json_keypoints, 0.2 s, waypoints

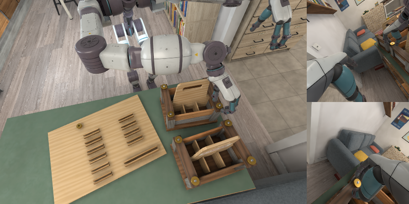R 865 204 916, 4 -1 -100, 98 21 3, 41, tips 21 27 153, 33 89 155, 9 88 154. L 679 499 1046, 0 0 -100, -100 -1 0, 119, tips 21 14 152, 30 -130 154, 6 -130 154. Camera 1088 -155 1523, -49 11 -86, 34 94 -7
{"right": {"points": [860.8, 205.2, 1035.6, 835.5, 197.6, 914.7, 894.9, 210.1, 916.7], "thumb": [21.0, 27.3, 153.3], "index": [33.4, 88.7, 155.0], "middle": [9.0, 88.1, 154.2]}, "left": {"points": [678.6, 498.1, 1165.8, 609.7, 498.2, 1045.5, 748.7, 499.0, 1046.2], "thumb": [21.4, 13.5, 151.9], "index": [29.9, -129.6, 153.6], "middle": [5.8, -130.1, 154.5]}}

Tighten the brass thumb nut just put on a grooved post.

{"right": {"points": [865.0, 199.7, 1036.6, 844.4, 185.8, 915.3, 895.2, 218.7, 918.1], "thumb": [21.0, 27.4, 153.3], "index": [33.4, 88.8, 155.0], "middle": [8.9, 88.7, 154.4]}, "left": {"points": [679.2, 497.6, 1165.8, 610.1, 497.9, 1045.6, 749.0, 498.7, 1046.0]}}
